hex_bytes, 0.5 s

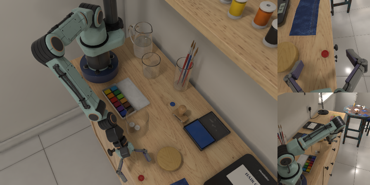R -4 799 249, 47 69 -55, -76 0 -65, 92. Camera 834, 0 82 58, 100 0 0

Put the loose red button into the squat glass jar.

7C07FE88A800800800AAD
